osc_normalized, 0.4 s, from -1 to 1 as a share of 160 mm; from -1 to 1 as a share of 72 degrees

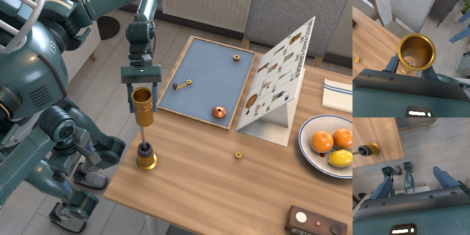R 340 -230 1020, 0 0 -100, 0 -100 0, 110. L 434 -7 1051, 27 -65 -71, -93 -38 0, 54. Base. Camera 727 -552 1843, -20 56 -81, 94 33 0

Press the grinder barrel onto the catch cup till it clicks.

[0.000, 0.000, 0.000, 0.000, 0.000, 0.000, -1.00, -0.052, -0.050, -0.037, 0.000, 0.000, 0.000, 0.23, 0.000, 0.000, 0.000]
